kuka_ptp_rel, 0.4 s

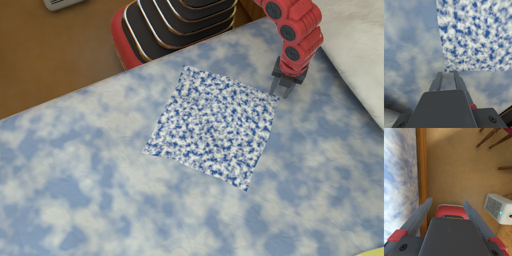R joints -26 23 -1 8 0 -34 27, 640 101 779, 0 0 -100, 0 -100 0, 80. L joints 66 13 28 8 41 -30 -65, -50 636 649, 1 -1 -100, 70 -72 1, 29. Torso joints 633. Camera 419 997 1617, -19 -35 -92, -90 43 2

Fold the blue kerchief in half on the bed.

L: PTP_REL {A1 -0.03, A2 0.07, A3 -0.50, A4 -0.38, A5 -1.06, A6 0.64, A7 -0.32}
